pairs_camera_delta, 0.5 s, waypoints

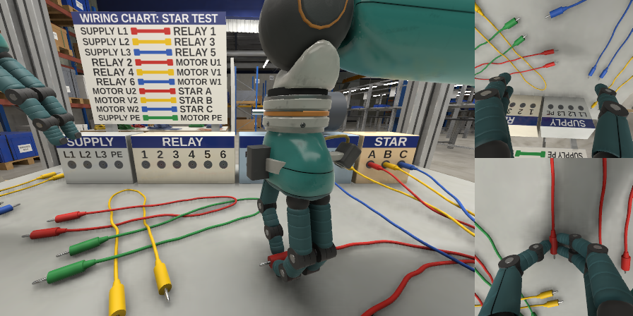R 55 114 204, 0 96 26, 32 25 -91, 7, tips 0 -13 144, 12 12 146, -12 12 146. L -309 -35 228, 0 90 44, -100 1 -1, 126, tips 0 75 145, 12 -74 147, -12 -74 147. Base. Head 0 15. Camera 183, 0 -97 -26

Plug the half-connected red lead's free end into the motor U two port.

R: position x=+37 y=-64 z=+28 rotation rx=+0.1 ry=+21.6 rz=+6.4 grip=-7 thumb thumb_x=+0 thumb_y=+9 thumb_z=-4 index index_x=+0 index_y=-6 index_z=-2 middle middle_x=+0 middle_y=-6 middle_z=-2 | L: position x=+0 y=+0 z=+0
